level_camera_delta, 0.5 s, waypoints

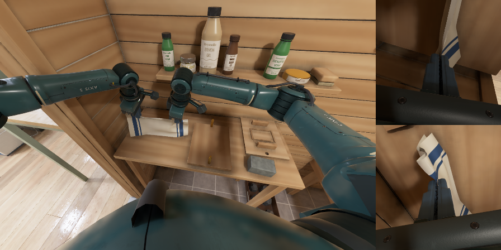R -46 387 406, -14 96 22, -20 19 -96, 2. L -223 386 438, -14 97 22, -20 19 -96, 2. Base. Head -12 46. Camera 513, 0 72 70, 100 0 0

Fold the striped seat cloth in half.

R495517478509502498498 L496516476509502498498 B500500500
